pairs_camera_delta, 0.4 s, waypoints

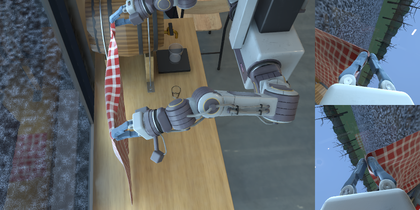R -140 -278 1026, -89 30 33, 44 43 79, 2. L -103 76 809, -90 30 33, -44 -44 -79, 2. Base. Camera 1391, 0 -52 -85

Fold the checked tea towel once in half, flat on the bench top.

R: position x=+0 y=+1 z=+1 rotation rx=+0.0 ry=-0.1 rz=+0.0 grip=-2 | L: rotation rx=+0.0 ry=-0.1 rz=+0.0 grip=-2 | base forward=+0 left=+0 turn_left=+0.0
